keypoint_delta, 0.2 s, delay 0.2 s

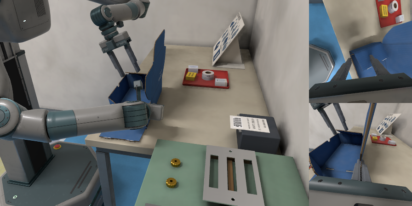R -15 490 830, 18 42 89, 98 2 -20, 3. L -114 435 1041, 40 91 -10, 85 -41 -32, 73. Base. Camera 1313, 0 50 87, 100 1 0

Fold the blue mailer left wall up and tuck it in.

R502502501503500499494500501 L504519494502499490493503490 B500499499
